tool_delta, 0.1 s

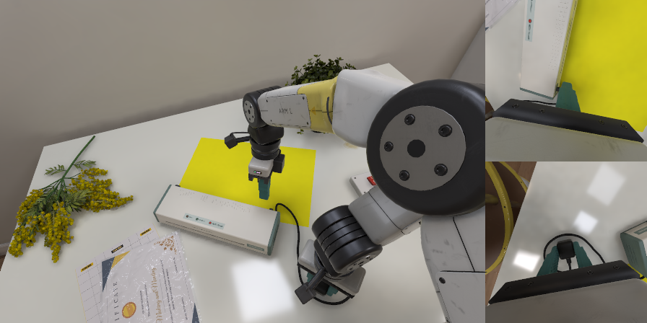R 111 638 151, 0 100 1, -83 0 56, 35. L -4 596 367, -6 98 -18, 32 19 93, 0. Camera 678, -8 77 63, 99 10 0

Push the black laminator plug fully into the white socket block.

R501500497500500500466 L500500500
